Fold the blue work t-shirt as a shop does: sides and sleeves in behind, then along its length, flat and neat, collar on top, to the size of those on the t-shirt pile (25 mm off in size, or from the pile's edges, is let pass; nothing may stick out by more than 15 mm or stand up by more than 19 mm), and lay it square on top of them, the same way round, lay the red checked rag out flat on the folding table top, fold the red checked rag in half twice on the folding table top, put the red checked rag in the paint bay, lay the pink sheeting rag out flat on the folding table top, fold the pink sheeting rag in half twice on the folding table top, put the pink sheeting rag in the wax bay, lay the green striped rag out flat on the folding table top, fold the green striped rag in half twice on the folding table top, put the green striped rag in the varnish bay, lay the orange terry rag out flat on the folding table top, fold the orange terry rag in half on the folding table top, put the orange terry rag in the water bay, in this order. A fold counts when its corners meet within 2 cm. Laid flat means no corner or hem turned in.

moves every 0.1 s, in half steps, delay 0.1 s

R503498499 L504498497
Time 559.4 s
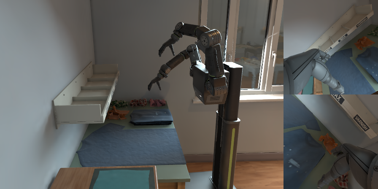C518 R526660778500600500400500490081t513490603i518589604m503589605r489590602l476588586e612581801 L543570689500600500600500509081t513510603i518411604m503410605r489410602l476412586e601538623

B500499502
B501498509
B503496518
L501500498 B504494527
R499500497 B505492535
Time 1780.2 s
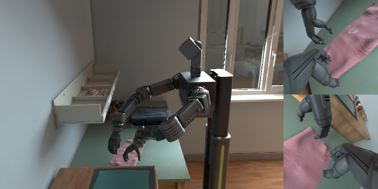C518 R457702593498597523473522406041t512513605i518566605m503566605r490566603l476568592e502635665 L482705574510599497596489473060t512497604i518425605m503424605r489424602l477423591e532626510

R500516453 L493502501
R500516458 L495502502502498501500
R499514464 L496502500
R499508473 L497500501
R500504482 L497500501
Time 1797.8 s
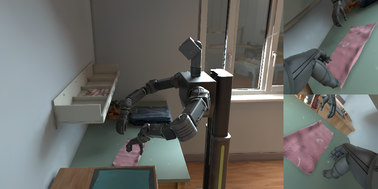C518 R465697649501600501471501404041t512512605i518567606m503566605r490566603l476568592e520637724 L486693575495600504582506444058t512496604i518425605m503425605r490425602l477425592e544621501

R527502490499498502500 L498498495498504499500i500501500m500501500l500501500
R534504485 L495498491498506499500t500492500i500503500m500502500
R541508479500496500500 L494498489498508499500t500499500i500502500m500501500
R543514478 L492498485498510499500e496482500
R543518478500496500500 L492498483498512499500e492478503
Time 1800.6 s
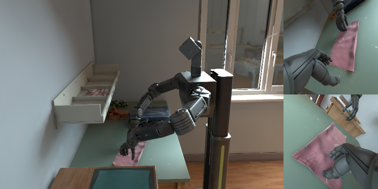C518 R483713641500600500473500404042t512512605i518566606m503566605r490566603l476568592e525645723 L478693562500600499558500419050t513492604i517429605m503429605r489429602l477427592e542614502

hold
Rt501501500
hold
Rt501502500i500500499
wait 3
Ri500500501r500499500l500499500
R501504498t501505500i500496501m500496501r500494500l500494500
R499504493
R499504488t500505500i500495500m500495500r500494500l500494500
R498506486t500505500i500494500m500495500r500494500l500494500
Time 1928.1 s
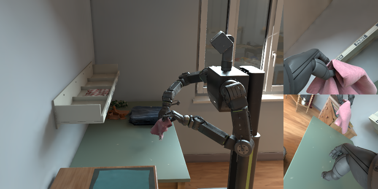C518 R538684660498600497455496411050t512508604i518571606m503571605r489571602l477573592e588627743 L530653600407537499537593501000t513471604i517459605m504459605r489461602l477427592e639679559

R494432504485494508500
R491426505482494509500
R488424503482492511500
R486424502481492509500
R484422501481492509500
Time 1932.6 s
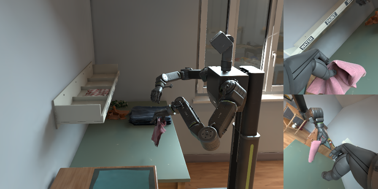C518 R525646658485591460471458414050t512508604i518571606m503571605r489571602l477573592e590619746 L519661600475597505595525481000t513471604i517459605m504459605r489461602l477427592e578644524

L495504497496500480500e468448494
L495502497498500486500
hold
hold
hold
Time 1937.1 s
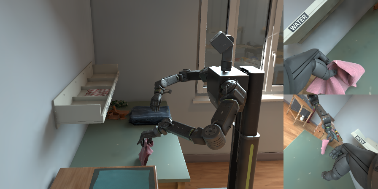C518 R524663661492597477468476408050t512508604i518571606m503571605r489571602l477573592e587622743 L500686582467594506593533482000t513471604i517459605m504459605r489461602l477427592e585643517

R501516507505500498500 L545516499503496512500
R501516507505500498500 L545516499503498512500
R501516507505500498500 L544518501503498512500
R501514507507500499500 L543520502501498512500
R501514507 L542522504501496512500
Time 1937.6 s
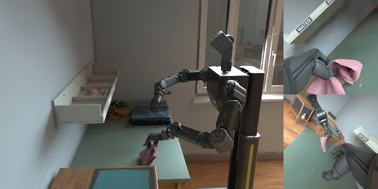C518 R524666663494598481468480408050t512508604i518571606m503571605r489571602l477573592e587623743 L509689582459591506590541485000t513471604i517459605m504459605r489461602l477427592e593647515

R501514507505500498500 L542520504501496512500
R501512507505500498500 L543520507501496512500
R501512507505500498500 L543522507501498512500
R504512506505500498500 L540524508504498511500
R504514506507500499500 L539526507504498511500
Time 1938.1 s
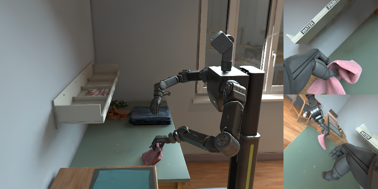C518 R524669664495599485467484407050t512508604i518571606m503571605r489571602l477573592e586623743 L518694583451587507586549488000t513471604i517459605m504459605r489461602l477427592e600652516

R502516505507500499500 L534528512503498512500
R500518504508500497500e491496496 L530530516501498512500
R498518504508500497500 L524530524501498512500
R498518504508500497500 L519528531500500509500e508528526
R496518503508500497500 L515526534501500507500e503528528
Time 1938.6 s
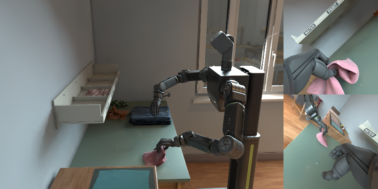C518 R524673666497599490467490406050t512508604i518571606m503571605r489571602l477573592e585623742 L522700588444583507582556489000t513471604i517459605m504459605r489461602l477427592e605658519

R496518503508500497500 L514524535501500507500
R496518503508500497500 L514522537501500507500
R498520504508500497500 L514520537
R498520504508500497500 L514520537500500504500
R498520504508500497500 L514520535500500504500
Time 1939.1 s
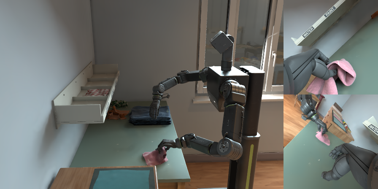C518 R523677667499600495467495406050t512508604i518571606m503571605r489571602l477573592e583624740 L524704595441581507580559489000t513471604i517459605m504459605r489461602l477427592e606664526

R496516503507500499500 L513518533502500505500
R496514503507500499500 L512516530
R496510503 L511510525
R499508502504500500500 L508508517
hold
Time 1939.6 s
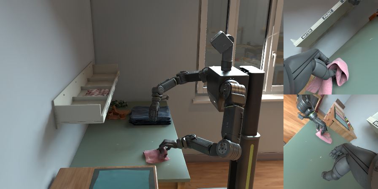C518 R522680667500600500467500406050t512508604i518571606m503571605r489571602l477573592e581625739 L526708601440579508579561490000t513471604i517459605m504459605r489461602l477427592e607668531

hold
hold
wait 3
R502500496
hold
hold
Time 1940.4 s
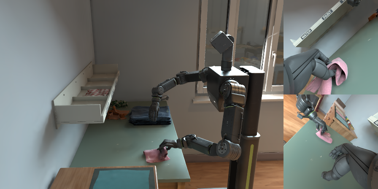C518 R522681667500600500467500406050t512508604i518571606m503571605r489571602l477573592e581625739 L526708601440579508579561490000t513471604i517459605m504459605r489461602l477427592e607668531

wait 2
R504498495 L505500498
R507498490500502500500 L511500496
R512502484 L517500492499502502500
R517504477500504500500 L522500490
R522506471500506500500 L528502487
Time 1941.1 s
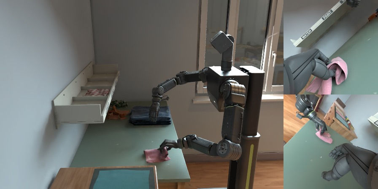C518 R523681665500600500466500406050t512508604i518571606m503571605r489571602l477573592e581625739 L528708600439579508578561489000t513471604i517459605m504459605r489461602l477427592e608667530

R528506464 L534502485501502503500e515488478
R530508463500506500500 L537502482501504503500
R531510462498506499500 L539502483500504504500
R530512463498506499500 L540504485500504504500
R530512463500506500500 L541504488502502505500
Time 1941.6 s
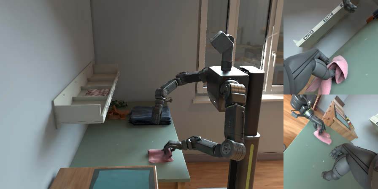C518 R528683659500600500462500407050t512508604i518571606m503571605r489571602l477573592e580627738 L535708598438578509577563487000t513471604i517459605m504459605r489461602l477427592e612665526

R532512464500506500500 L541504488502504505500
R533512467500506500500 L543504487503504508500
R533512467500506500500 L545504488502504510500
R533514467500506500500 L547504489503502512500
R534514465500506500500 L547504489504502515500
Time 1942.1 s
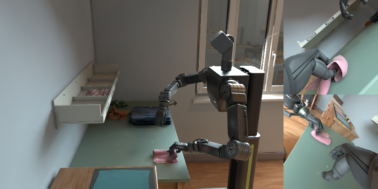C518 R535686651501600500458501409050t512508604i518571606m503571605r489571602l477573592e580631736 L544709595434574512573567487000t513471604i517459605m504459605r489461602l477427592e618663522

R533514467500506500500 L548506492503504517500
R533514467500506500500 L550508492504504520500
R535514468500508500500 L551508495503504521500
R534514470499508502500 L551510495504502524500
R533514471499508502500 L550510497506502525500
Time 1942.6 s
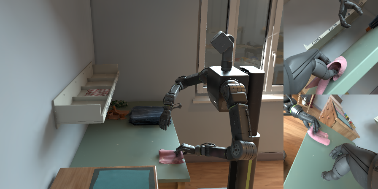C518 R542689644501600500453501412050t512508604i518571606m503571605r489571602l477573592e580636733 L554710594424564515562577487000t513471604i517459605m504459605r489461602l477427592e623663522

R531514472500506500500 L551512500505500527500
R529514471500506500500 L548512500506500529500e530520525
R525514474500506500500 L546512501507500528500e537522530
R522512477500506500500 L541512502506500525500e538522531
R518508484500506500500 L532512502504500520500e533518529
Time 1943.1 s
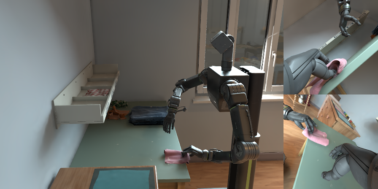C518 R547692639501600500449500414050t512508604i518571606m503571605r489571602l477573592e580641730 L563712594414547518546588490000t513471604i517458605m504459605r489461602l477427592e629667527

R514504489 L522508501504500515500e524514524
R510502493 L512504499
L506502501
L503500499499498502500
L502500501
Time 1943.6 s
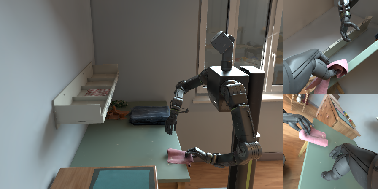C518 R549693637501600500448500415050t512508604i518571606m503571605r489571602l477573592e580643729 L566713594411541519540591492000t513471604i517458605m504459605r489461602l477427592e632668530

hold
L502500501500500500500
hold
Lt501484494i500509496m500503498r500499500l501500500
L500496500t500494498i500497500m499495500r498490502l500503501e508500502
L498494499t500505500i500488501m499487501r500484500l501508500e513500501
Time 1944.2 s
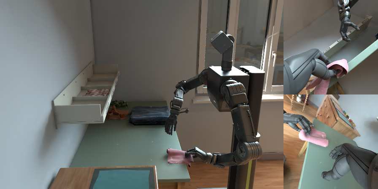C518 R549693637501600500448500415050t512508604i518571606m503571605r489571602l477573592e580643729 L566713594411541518540591492001t513471604i518457606m504457605r489458603l477427592e633668530

L498492499t499509501i499485501m500483501r500484499l501511500e515500500
L496490500t499512501i500484500m500487500r501491499l501507499e515498500
L497488501t500507500i500492499r500496499l500502499e514498502
L497490501r501497500l500502499e514498502
L499492502i500501500e514500504
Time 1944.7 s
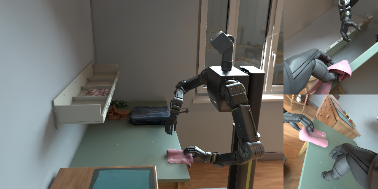C518 R549693637501600500448500415050t512508604i518571606m503571605r489571602l477573592e580643729 L565711594411541518540591492027t513480604i518441605m503441605r489443602l477438592e636668530

L498494499i500501500e513500501
L500496496r500499500
L500496491
L502498486
L502500481
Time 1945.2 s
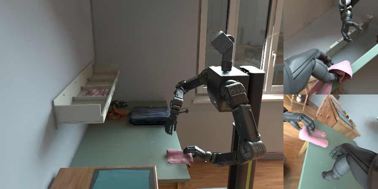C518 R549693637501600500448500415050t512508604i518571606m503571605r489571602l477573592e580643729 L564710593411541518540591492026t513480604i518442605m503441605r490441602l477439592e637668530

L502500477
L501500474
L499498473
L499498473
L500498471
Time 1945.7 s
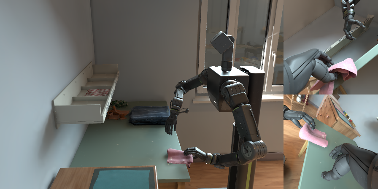C518 R549693637501600500448500415050t512508604i518571606m503571605r489571602l477573592e580643729 L564710588411541519540591492026t513480604i518442605m503441605r490441602l477439592e637665526

L502500472
L504498473
L502498477
L502498481
L502498486
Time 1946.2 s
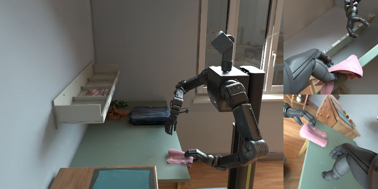C518 R549693637501600500448500415050t512508604i518571606m503571605r489571602l477573592e580643729 L564710583411541519540591492026t513480604i518442605m503441605r490441602l477439592e637663523

L502498490
hold
hold
hold
L502500496
L502500492e511498501
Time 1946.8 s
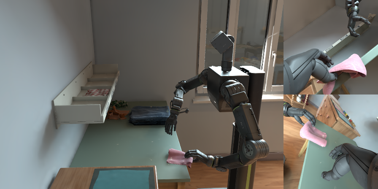C518 R549693637501600500448500415050t512508604i518571606m503571605r489571602l477573592e580643729 L565710581411541518540591492026t513480604i518442605m503441605r490441602l477439592e637662523

L502500486e515496500
L503498484e516494499
L504498482
L503498479
L502500481
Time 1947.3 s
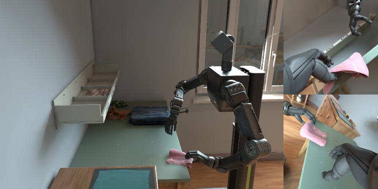C518 R549693637501600500448500415050t512508604i518571606m503571605r489571602l477573592e580643729 L565710578411541519540591492026t513480604i518442605m503441605r490441602l477439592e639661522

L502500481
L502500486
L501498489
L501498494
hold
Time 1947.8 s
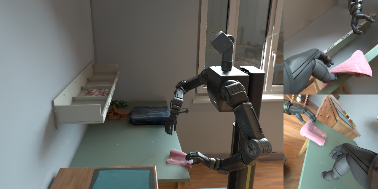C518 R549693637501600500448500415050t512508604i518571606m503571605r489571602l477573592e580643729 L565710575411541519540591492026t513480604i518442605m503441605r490441602l477439592e639660520

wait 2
L502502501t500496500i500505500m500505500r500505500l500505500
L503504499
L504506500i500505500m500505500r500505500l500505500
L504506500t500497500i500506500m500505500r500505500l500505500
L504506500t500497500i500505500m500505500r500505500l500505500
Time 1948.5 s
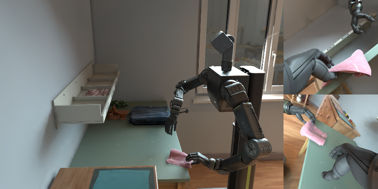C518 R549693637501600500448500415050t512508604i518571606m503571605r489571602l477573592e580643729 L565710575411541518540591492018t513477604i518447605m503446605r490446602l477444592e639660521

L504506500i500506500m500505500r500505500l500505500
L504508500t499497500i500506500m500505500r500505500l500505500
L504508500t499496500i500506500m500505500r500505500l500505500
L504506500i500506499m500505500r500505500l500505500
L504504500t500496500i500507498m500505499r500505500l500505500
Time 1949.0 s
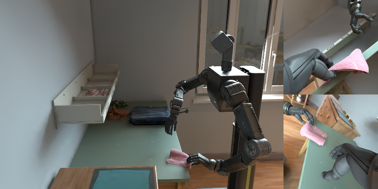C518 R549693637501600500448500415050t512508604i518571606m503571605r489571602l477573592e580643729 L566712575411541518540591492004t512472604i518456606m503454605r490455602l477453592e639661521

Lt500496500m500506499r500505500l500505500
Lt500495500m500505500r500505500l500505500
Lt500493500m500505500r500504500l501504500
Lt501493498i499502499m500501499
Lt502483494i499508497m501504497
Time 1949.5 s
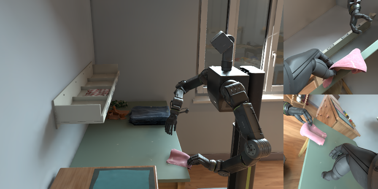C518 R549693637501600500448500415050t512508604i518571606m503571605r489571602l477573592e580643729 L566713574411541518540591492001t512472606i518457605m503459606r489461603l477460592e639661522

Lt502475490i498512495m501507496
Lt503474489i498514494
hold
hold
hold
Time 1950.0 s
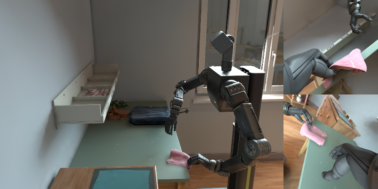C518 R549693637501600500448500415050t512508604i518571606m503571605r489571602l477573592e580643729 L566713574411541518540591492000t513471605i519458605m503459606r489460603l477460592e639661522

Lm501508496
R502498501
R501494503499500502500 L500494500
R499490506496500503500 L498486499499502497500t502473489
R499486511494500504500 L496476500498504495500
R499482513493500506500 L494466499497504492500
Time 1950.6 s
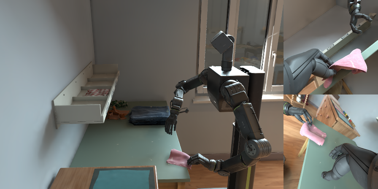C518 R549692638499600499448499415050t512508604i518571606m503571605r489571602l477573592e581642730 L565711574411542519541591491000t513471605i519458605m501459606r489461603l477460592e639659520

R497478516490500507500 L489458499498504490500
R494478517490498507500 L487452499497506488500
R492480518490498507500 L483448499496508485500
R492482516493500506500 L479448501496508485500
R492482516494500504500 L477448502496508485500
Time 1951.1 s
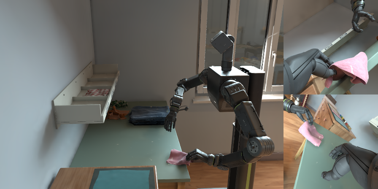C518 R547688641496600493449492415050t512508604i518571606m503571605r489571602l477573592e584639735 L563703574416550521548587488000t513471605i519458605m501459606r489461603l477460592e637651512

R493484514494500504500 L474448503496508485500
R491486514494500504500 L473450505496508485500
R491486514494500504500 L471450504496508485500
R490486511494500504500 L473452505496506485500
R490486511 L472454507495506487500
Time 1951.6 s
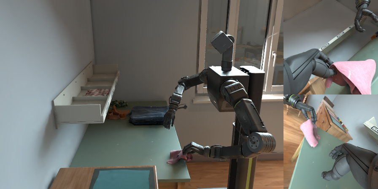C518 R545685644493599488449486415050t512508604i518571606m503571605r489571602l477573592e586636738 L556692575424561524558579482000t513471605i519458605m501459606r489461603l477460592e634643506

R489486508494500504500e502482510 L474454508495506487500i497514494
R489486508494500504500 L472454507495508487500
R489486510494500504500 L472452507495508487500
R489486508494500504500 L470452508495508487500
R488484507494500504500 L470452508494506489500i500514494
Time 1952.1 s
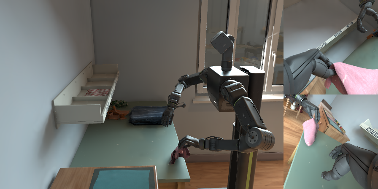C518 R542683645491598485449482416050t512508604i518571606m503571605r489571602l477573592e587632740 L551684576431568525564573477000t512472606i516458605m502459606r489461603l477460592e629636502

R488484507493500506500 L469452510494506489500
R487484509493500506500 L471454511496506489500
R488484507493500506500 L470456512496508489500
R488484507494500504500 L468458512496508489500
R489484506493500506500 L466458511496508489500
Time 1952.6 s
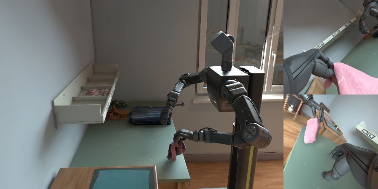C518 R539679646488597480450476417050t512508604i518571606m503571605r489571602l477573592e588630741 L544675578439575526569566471000t513472606i519459605m502459606r489461603l477460592e623631500

R489484506491500505500 L466458511496506489500
R487484505491502505500 L467458513495506491500
R487484505493500506500 L467458513495506491500
R488486503493500506500 L468460516495508491500
R490486502494500504500 L469464514495506491500
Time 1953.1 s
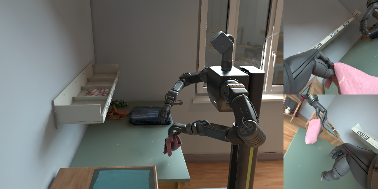C518 R536676647484595475451470418050t512508604i518571606m503571605r489571602l477573592e589629742 L537667581446580526572560466000t513472606i519459605m502459606r489461603l477460592e616629499

R490488502494500504500 L474468512496506494500
R493490501 L480474510497504496500
R497494501496500503500 L488482507499504497500
R500496500 L493488506
hold
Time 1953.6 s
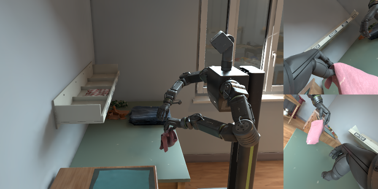C518 R534674647482594471451466419050t512508604i518571606m503571605r489571602l477573592e589628743 L532662583450583526573556462000t513472606i519459605m502459606r489461603l477460592e612628500

L502496501500500500500
hold
L503500499
hold
hold
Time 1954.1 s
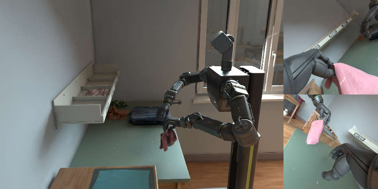C518 R534674647482594471451466419050t512508604i518571606m503571605r489571602l477573592e589628743 L532662583450583526573556462000t513472606i519459605m502459606r489461603l477460592e612628500

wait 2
L502498501
hold
L500498500498500499500
L497496501495500497500
L493492501491498496500
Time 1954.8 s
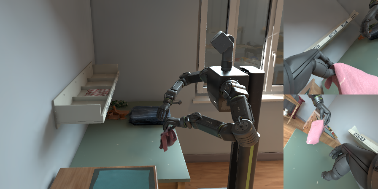C518 R534674647482594471451466419050t512508604i518571606m503571605r489571602l477573592e589628742 L532662583451584524574555461000t513472606i519459605m502459606r489461603l477460592e611628500

L488490503488498492500
L482486505483498490500
L479484508476498489500
L476480509475498488500
L476482509473498487500
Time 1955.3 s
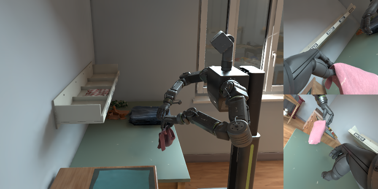C518 R534674647482594471451466419050t512508604i518571606m503571605r489571602l477573592e589628742 L527659584457590512578543455000t513472606i519459605m502459606r489461603l477460592e604630502

L476482509472496489500
L478482510470496488500
L476482509469496490500
L475482511471496491500
L473484510471494491500
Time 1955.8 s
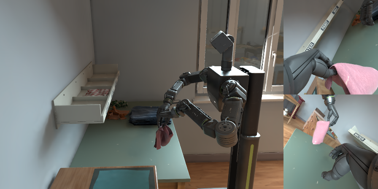C518 R534674647482594471451466419050t512508604i518571606m503571605r489571602l477573592e589628743 L523656585464593494582529451000t513472606i519459605m502459606r489461603l477460592e591633508

L473484510471494491500e430498542
L472486509471494491500e429482540
L471486511470496493500e426446532
L472488509470496493500e424406526
L472488507469496495500e427378523
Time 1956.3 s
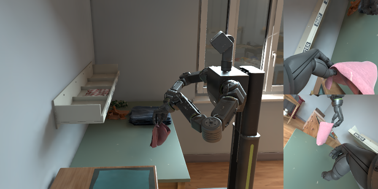C518 R534674647482594471451466419050t512508604i518571606m503571605r489571602l477573592e589628743 L516654586470592473585513449000t513472606i519459605m502459606r489461603l477460592e576627516

L471488504469494496500e433372530
L471488502470494497500e443378537
L472488503470496499500e452392546
L472488503470498499500e457402555
L473490505469498501500e460414557
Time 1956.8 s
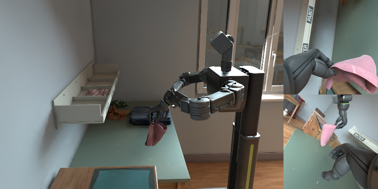C518 R534674647482594471451466419050t512508604i518571606m503571605r489571602l477573592e589629743 L510652587473583451587499450000t513472606i519459605m502459606r489461603l477460592e564603523

L473490505469498501500e464420563
L476490504472498503500e470434559
L479494503474500503500e476442557
L483494503479500503500e482454547
L488494501483500503500e488462541
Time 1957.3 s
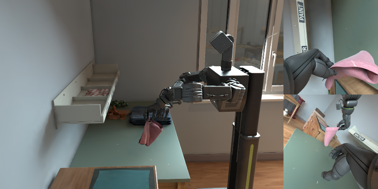C518 R534674648482594471451466419050t512508604i518571606m503571605r489571602l477573592e589628743 L505650587473573437587491452000t513472606i519459605m502460606r489461603l477460592e558589535

hold
L498496499
hold
hold
hold
hold
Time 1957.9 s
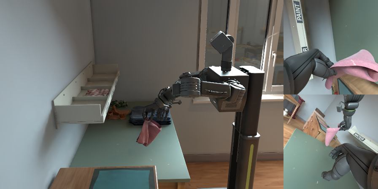C518 R534674648482594471451466420050t512508604i518571606m503571605r489571602l477573592e589629743 L504650587472570434587490453000t513472606i519459605m502460606r489461603l477460592e557586538

hold
R503498504499504502500t500499500m500501500r500501500l500501500 L502500501e498492510
R504498506499508502500t500497500i500503500m500503500r500503500l500503499 L500500504e497490512
R507498512498516504500 L500500509500498500500e495484520
R509498518497522507500i500502500l500501500 L499498513e493486523
R511498523495528511500l500501500 L498498514500496500500e493482530
